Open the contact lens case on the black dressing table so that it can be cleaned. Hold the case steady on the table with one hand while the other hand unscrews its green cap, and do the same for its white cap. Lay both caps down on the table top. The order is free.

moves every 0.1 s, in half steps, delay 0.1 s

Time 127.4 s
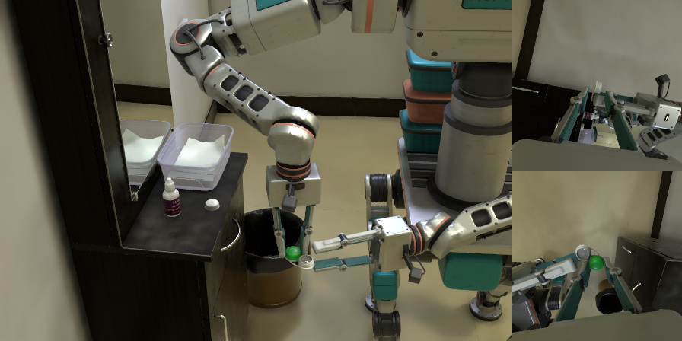C532 R514702505500600500402500480031e467623574 L528706501403500477500400500037e668671523

R520500501500446500500
R518500500500464500500
R513500500500480500500
hold
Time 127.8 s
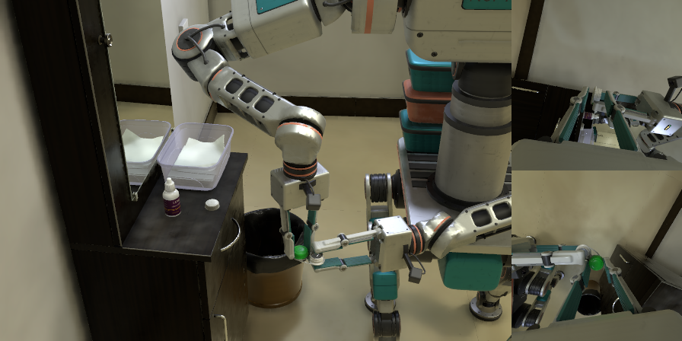C532 R517702505500600500410500456031e468625573 L528706501403500477500400500037e668671523

hold
R500500500
hold
hold
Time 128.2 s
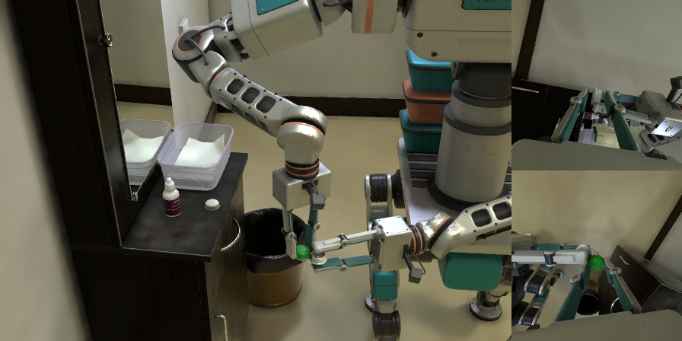C532 R518702505500600500411500455031e468625573 L528706501403500477500400500037e668671523

hold
hold
L500500500500500500463
hold
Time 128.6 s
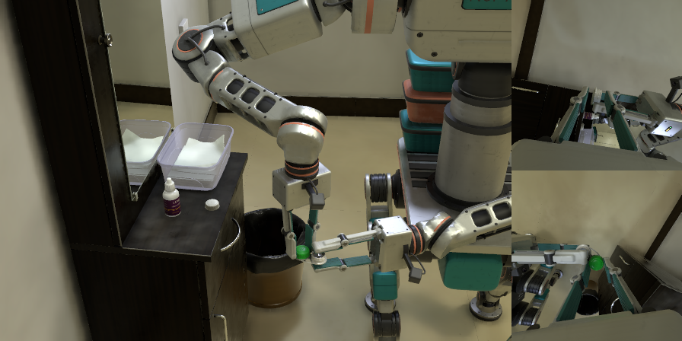C532 R518702505500600500411500455031e468625573 L528706501403500477500400500037e668671523

hold
hold
hold
hold
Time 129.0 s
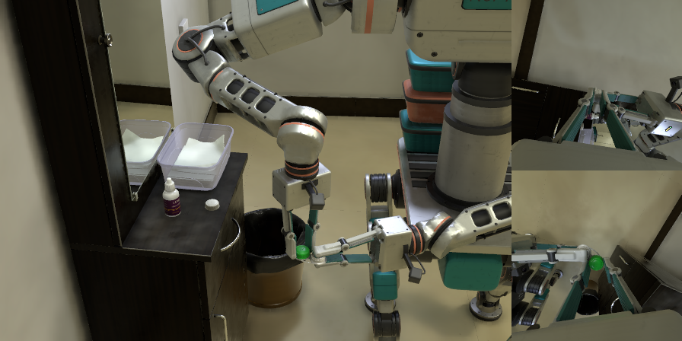C532 R518702505500600500411500455031e468625573 L528706501403500477500400501014e668671523

hold
hold
R500500500500484500500
R498500499500464500500
